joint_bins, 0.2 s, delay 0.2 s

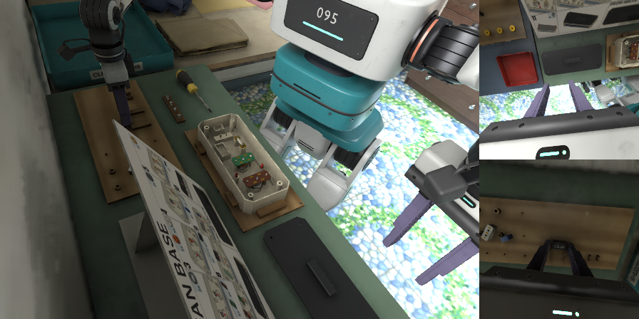R joints 81 60 -81 99 -94 92 -118, 465 -327 29, 0 0 -100, -40 -92 0, 47. L joints 114 64 -95 98 103 -105 16, 438 360 189, 0 0 -100, -33 -94 0, 50. Torso joints 287. Base. Camera 765 289 583, -54 -40 -74, -67 74 9

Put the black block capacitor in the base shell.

127 128 128 128 128 127 128 93 128 128 128 128 128 128 128 99 128 128 128 128
